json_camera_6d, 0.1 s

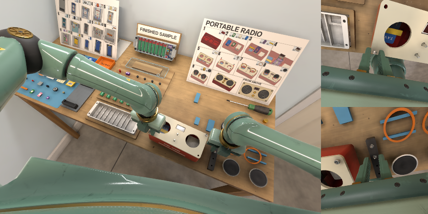R 219 167 593, -1 52 85, 92 33 -20, 21. L -41 92 596, 1 56 83, 88 39 -27, 18. Base. Camera 638, 0 -53 -85
{"right": {"position": [0.219, 0.167, 0.593], "rotation": [0.388, -0.785, 0.483, 0.921, 0.334, -0.198], "gripper": 0.021}, "left": {"position": [-0.041, 0.092, 0.596], "rotation": [0.470, -0.731, 0.494, 0.883, 0.386, -0.268], "gripper": 0.018}, "base": [0.000, 0.000, 0.000]}

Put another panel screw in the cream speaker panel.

{"right": {"position": [0.219, 0.174, 0.605], "rotation": [0.383, -0.787, 0.484, 0.924, 0.330, -0.194], "gripper": 0.021}, "left": {"position": [-0.043, 0.086, 0.591], "rotation": [0.470, -0.731, 0.495, 0.882, 0.385, -0.270], "gripper": 0.023}, "base": [0.000, 0.000, 0.000]}
